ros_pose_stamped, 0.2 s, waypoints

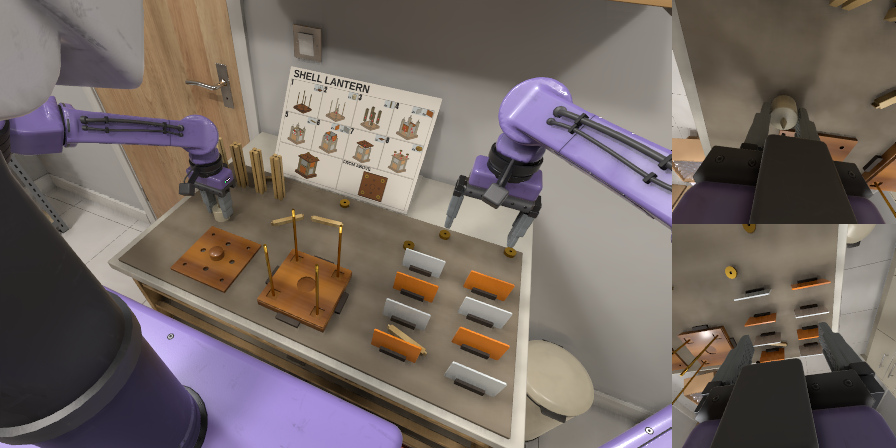R 515 -217 217, 0 0 -100, 0 -100 0, 94. L 502 362 39, 0 -1 -100, -1 -100 1, 37. Base. Camera 39 -136 626, 65 26 -71, 40 -92 3
right_pose: {position: {x: 0.5146, y: -0.2169, z: 0.2165}, orientation: {x: 1.000, y: 0.001, z: -0.002, w: 0.001}}
right_gripper: {position: 0.0940}
left_pose: {position: {x: 0.5020, y: 0.3616, z: 0.0386}, orientation: {x: 1.000, y: -0.003, z: -0.002, w: 0.003}}
left_gripper: {position: 0.0367}
base: {forward: 0.0000, left: 0.0000, turn_left: 0.000}

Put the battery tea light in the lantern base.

left_pose: {position: {x: 0.5020, y: 0.3618, z: 0.0393}, orientation: {x: 1.000, y: -0.003, z: -0.002, w: 0.002}}
left_gripper: {position: 0.0264}
base: {forward: 0.0001, left: 0.0000, turn_left: 0.000}
